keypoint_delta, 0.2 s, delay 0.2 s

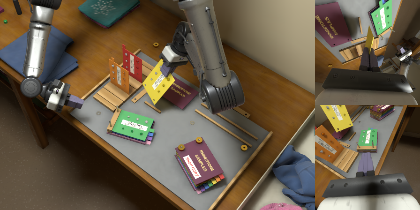R -277 1235 892, 92 37 -14, -15 0 -99, 0. L 33 1163 982, -42 89 -17, -74 -45 -50, 1. Base. Camera 2185, 0 81 58, 100 0 0

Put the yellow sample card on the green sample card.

R500500500500500499500500499 L526536401415428533403436518 B500500500
